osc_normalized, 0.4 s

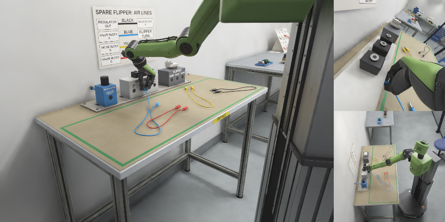R 467 -545 909, 17 4 -98, -60 -79 -13, 5, tips 15 37 124, 24 58 125, 7 56 125, -10 44 56. Base. Camera 156 597 1245, 15 -92 -37, -99 -16 -1

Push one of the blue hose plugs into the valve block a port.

[-0.004, -0.014, 0.010, 0.000, 0.000, 0.000, 1.00, -0.010, -0.093, 0.043, 0.011, 0.060, 0.023, 0.000, 0.061, 0.023, 0.000, -0.013, 0.025, -0.001, 0.000, -0.001]
